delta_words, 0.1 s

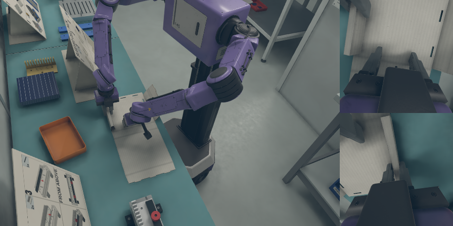R -189 942 811, -2 100 0, -93 -2 -37, 17. L -74 950 768, -20 86 46, 92 0 40, 66. Base. Camera 1820, 7 75 66, 100 -10 0

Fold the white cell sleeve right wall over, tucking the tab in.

R left 1 up 2 near 1 tipaway 1 tipright 1 close 1 L down 8 near 1 tipaway 0 open 1 B500500500
